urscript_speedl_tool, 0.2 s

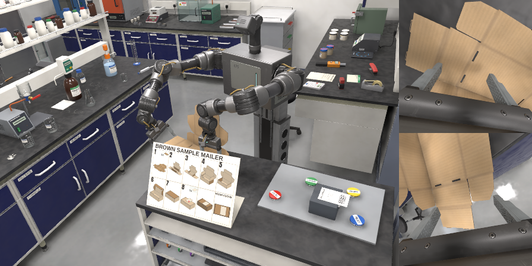R -283 1035 1549, 45 89 6, -66 37 -66, 110. L -35 1049 1400, 0 100 0, -83 1 56, 92. Base. Camera 1995, -5 54 84, 100 9 0

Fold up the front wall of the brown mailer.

speedl(in_tool([0.033, 0.065, 0.109, 0.09, -0.06, 0.09]), a=5) # right
rq_move(0) # right
speedl(in_tool([-0.043, 0.117, 0.016, -0.04, -0.01, 0.33]), a=5) # left
rq_move(32) # left
set_base([0.000, 0.000, 0.00])
